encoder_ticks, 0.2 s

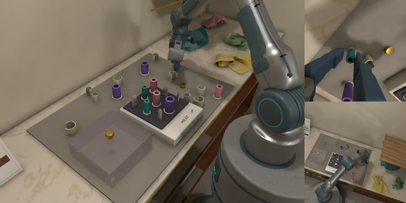R joints 48 44 89 0 47 -58, 443 -457 64, 0 0 -100, -17 99 0, 32. Torso joints 151. Camera 239 601 727, 23 -73 -65, -95 -31 1
2593,2551,3058,2049,2582,1390,32,151

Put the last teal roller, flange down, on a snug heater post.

2593,2550,3057,2049,2582,1389,0,151
